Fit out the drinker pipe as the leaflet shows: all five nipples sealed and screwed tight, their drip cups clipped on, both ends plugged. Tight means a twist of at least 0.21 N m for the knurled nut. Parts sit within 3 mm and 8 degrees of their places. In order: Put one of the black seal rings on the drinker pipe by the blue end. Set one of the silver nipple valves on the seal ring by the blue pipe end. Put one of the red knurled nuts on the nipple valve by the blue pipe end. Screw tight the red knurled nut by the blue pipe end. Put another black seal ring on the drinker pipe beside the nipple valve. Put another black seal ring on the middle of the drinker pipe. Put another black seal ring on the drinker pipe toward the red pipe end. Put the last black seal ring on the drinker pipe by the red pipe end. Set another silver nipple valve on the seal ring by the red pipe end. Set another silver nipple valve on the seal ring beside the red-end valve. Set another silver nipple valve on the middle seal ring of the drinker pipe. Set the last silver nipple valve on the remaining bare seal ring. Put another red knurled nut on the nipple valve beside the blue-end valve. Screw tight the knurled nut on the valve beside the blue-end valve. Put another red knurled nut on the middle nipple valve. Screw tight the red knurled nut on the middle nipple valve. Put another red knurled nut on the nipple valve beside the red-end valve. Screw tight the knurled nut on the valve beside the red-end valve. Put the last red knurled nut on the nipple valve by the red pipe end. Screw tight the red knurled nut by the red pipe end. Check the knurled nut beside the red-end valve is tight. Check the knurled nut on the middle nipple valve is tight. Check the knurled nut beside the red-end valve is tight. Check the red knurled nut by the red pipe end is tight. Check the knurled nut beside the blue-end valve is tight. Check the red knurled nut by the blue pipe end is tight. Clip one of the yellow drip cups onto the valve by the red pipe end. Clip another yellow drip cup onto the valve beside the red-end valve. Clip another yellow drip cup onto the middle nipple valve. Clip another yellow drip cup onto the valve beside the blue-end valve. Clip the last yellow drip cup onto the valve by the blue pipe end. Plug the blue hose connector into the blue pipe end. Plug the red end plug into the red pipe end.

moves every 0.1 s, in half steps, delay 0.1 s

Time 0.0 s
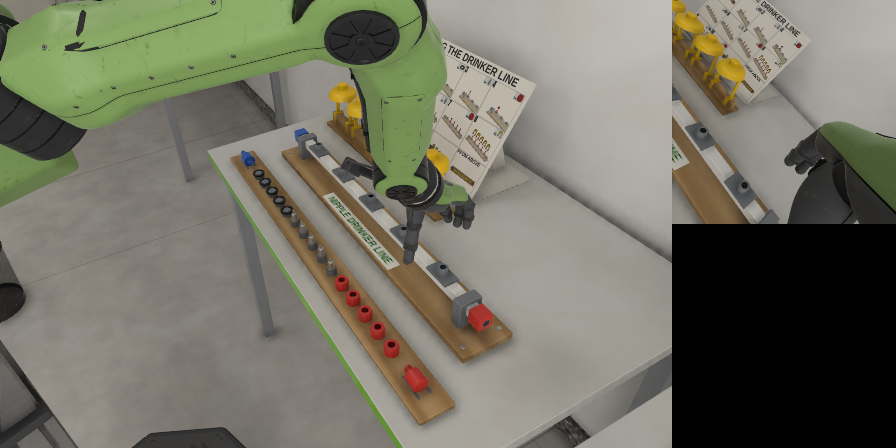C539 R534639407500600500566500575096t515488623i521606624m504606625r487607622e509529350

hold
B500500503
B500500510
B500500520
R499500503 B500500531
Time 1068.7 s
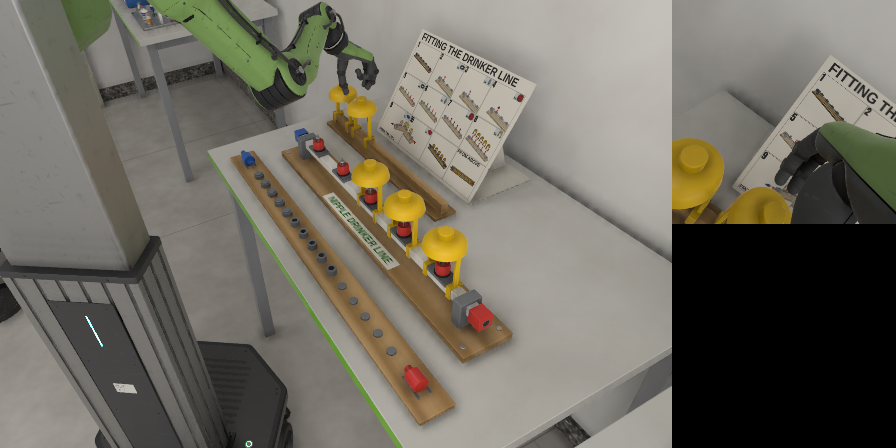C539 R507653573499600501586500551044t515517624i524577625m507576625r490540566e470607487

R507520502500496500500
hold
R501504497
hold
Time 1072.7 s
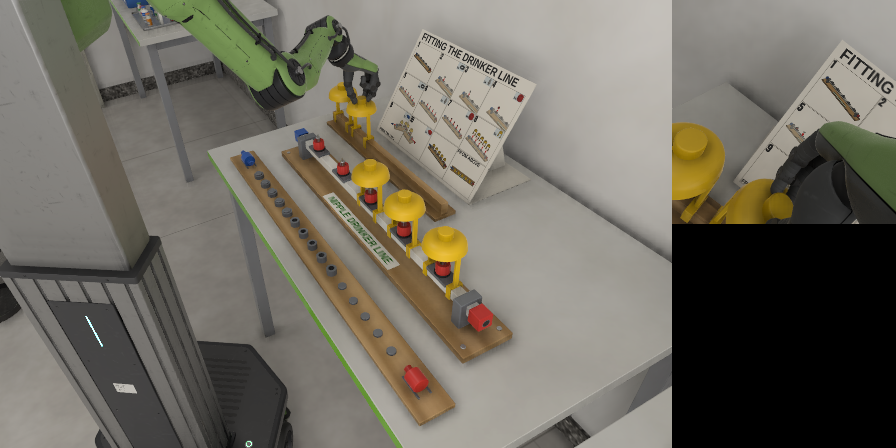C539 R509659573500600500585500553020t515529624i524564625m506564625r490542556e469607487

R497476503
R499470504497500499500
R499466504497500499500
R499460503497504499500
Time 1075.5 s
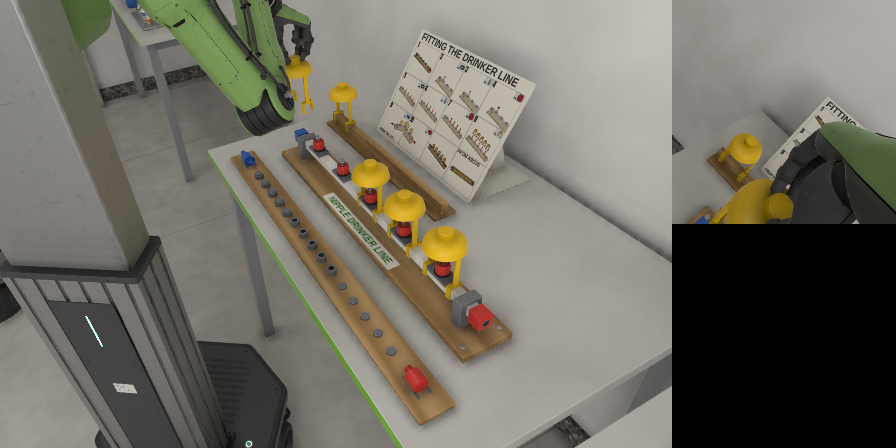C539 R470622552500600502573499568020t515529624i524564625m506564625r490543556e464613473

R481502491501492502500
hold
R495500497
hold
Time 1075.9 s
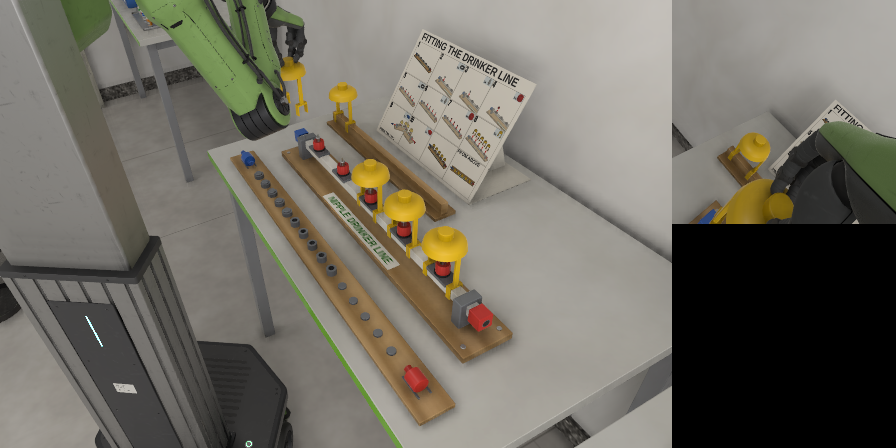C539 R467622550499600502570499572020t515529624i524564625m506564625r490543556e462614471

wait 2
B500500491
B500500475
R502500499500500500500 B500500456
B500500442
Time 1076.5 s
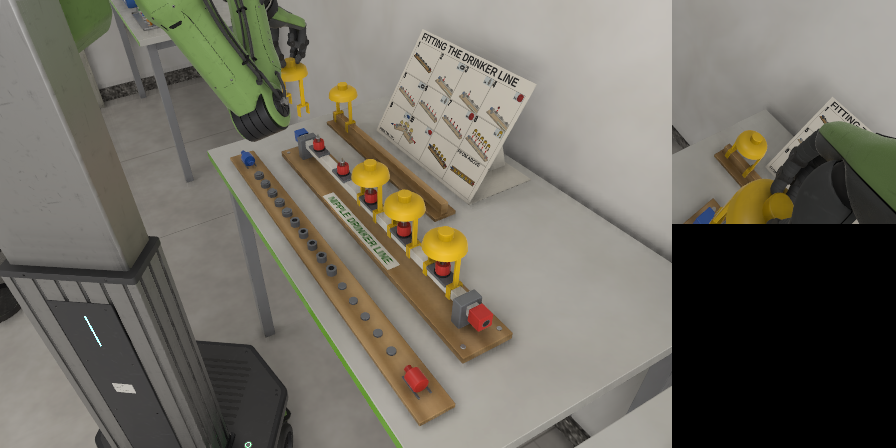C539 R469622548499600501572499570020t515529624i524564625m506564625r490543556e463614469

B500500433
R499500498 B500500429
R499500498 B500500432
Ri498492497 B500500440
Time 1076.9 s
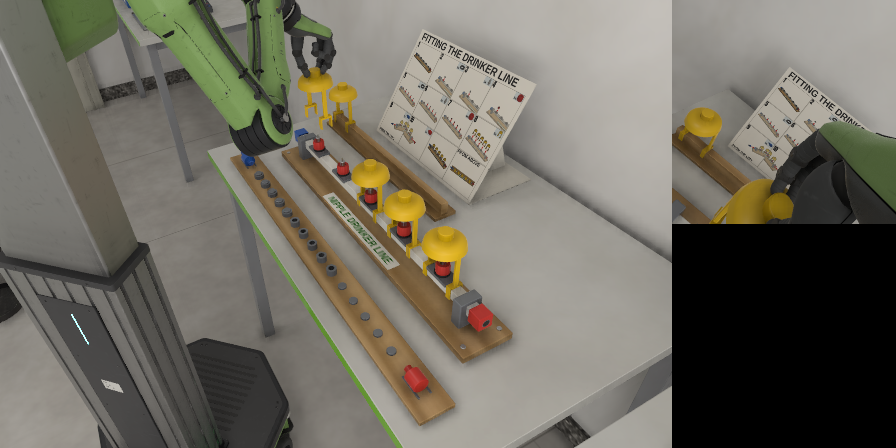C539 R485622531500600502583499556020t515529624i524564625m506564625r490543556e464614454

R500498500 B500500454
B500500472
R499498503 B500500489
hold
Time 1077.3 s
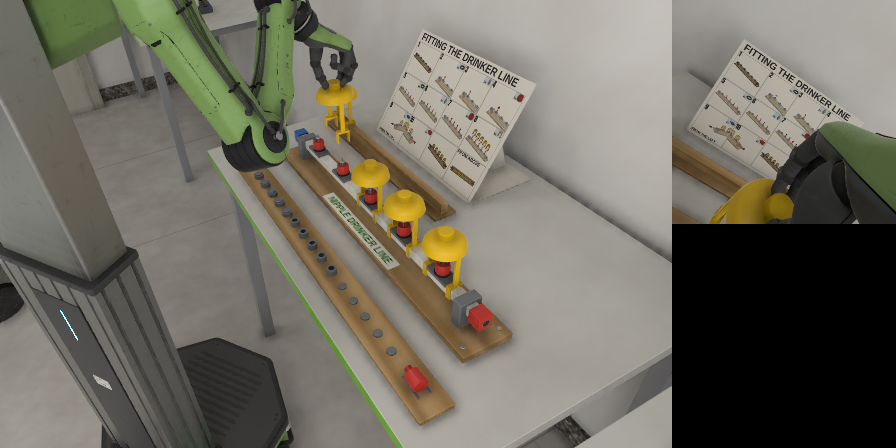C539 R495622516500600502590499543020t514528624i523563625m506564625r490543556e464614443

R499500503
hold
R500500500
hold
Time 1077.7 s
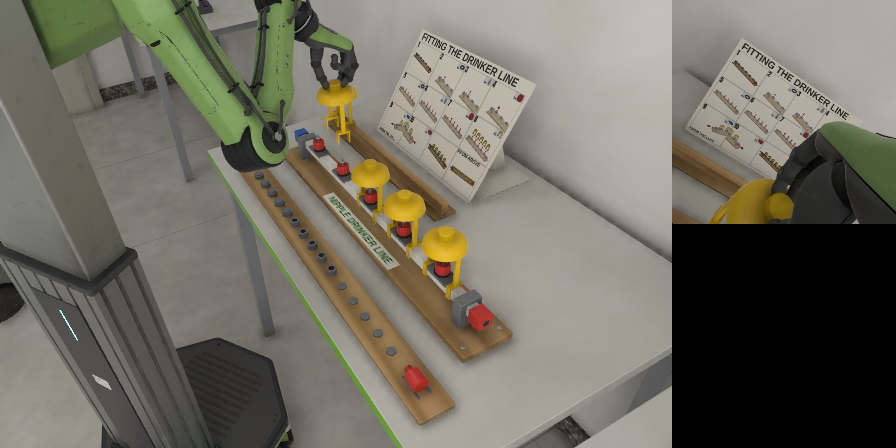C539 R495622516500600502590499543020t514528624i523563625m506564625r490543556e464614443

hold
R501512496497498499500
R503526491496496499500
R504540486493490498500
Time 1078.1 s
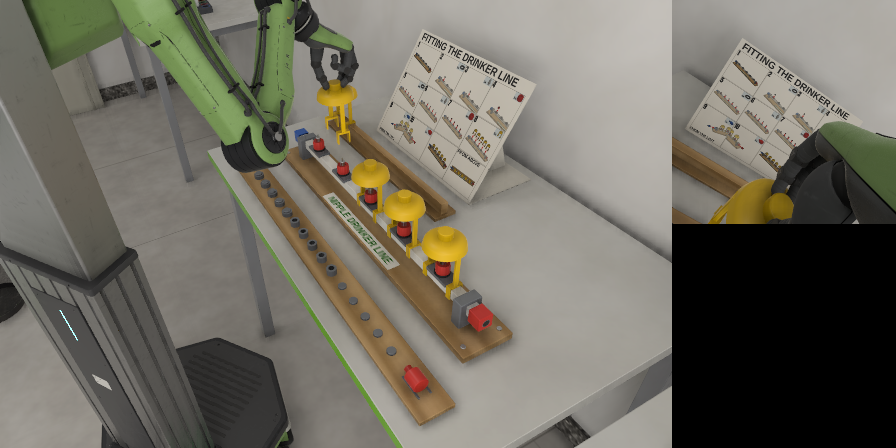C539 R495623516500600501590499544020t514528624i523563625m506564625r490543556e463614442

R504546486492486496500
R501552491493486498500
R499554496496488499500
R499550498500492500500
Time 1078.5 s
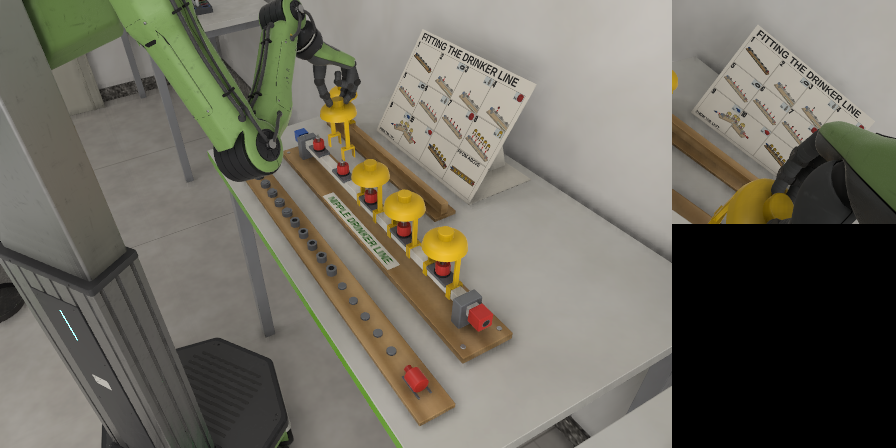C539 R496632513502600496586500551020t514528624i523563625m506564625r490543556e461614436

R501542497503498501500
R501532497
R501522497503500501500
R501516497
